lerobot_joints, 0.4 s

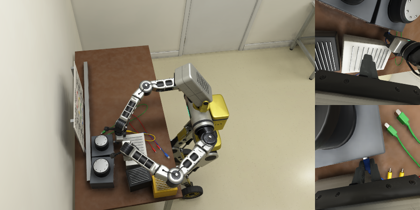R joints 90 2 -109 57 -87 69 -125, 565 -2 58, 17 0 -99, 1 -100 0, 14. L joints 93 43 -86 85 -72 82 -137, 509 154 197, 1 -37 -93, 1 -93 37, 0. Torso joints 408. Base. Camera 508 894 1704, -13 -57 -81, -99 16 5
{"right_j1.pos": 90.4, "right_j2.pos": 2.1, "right_j3.pos": -108.9, "right_j4.pos": 56.8, "right_j5.pos": -87.2, "right_j6.pos": 68.8, "right_j7.pos": -124.6, "right_grip.pos": 13, "left_j1.pos": 93.3, "left_j2.pos": 42.6, "left_j3.pos": -85.8, "left_j4.pos": 84.6, "left_j5.pos": -72.2, "left_j6.pos": 81.5, "left_j7.pos": -137.2, "left_grip.pos": 0, "t1.pos": 408.1, "forward.pos": 0.0, "left.pos": 0.0, "turn_left.pos": 0.0}

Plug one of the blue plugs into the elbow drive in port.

{"right_j1.pos": 90.3, "right_j2.pos": 2.1, "right_j3.pos": -109.0, "right_j4.pos": 56.6, "right_j5.pos": -87.4, "right_j6.pos": 68.6, "right_j7.pos": -124.5, "right_grip.pos": 0, "left_j1.pos": 91.0, "left_j2.pos": 31.9, "left_j3.pos": -89.4, "left_j4.pos": 70.2, "left_j5.pos": -74.7, "left_j6.pos": 83.3, "left_j7.pos": -140.8, "left_grip.pos": 0, "t1.pos": 408.5, "forward.pos": 0.0, "left.pos": 0.0, "turn_left.pos": 0.0}
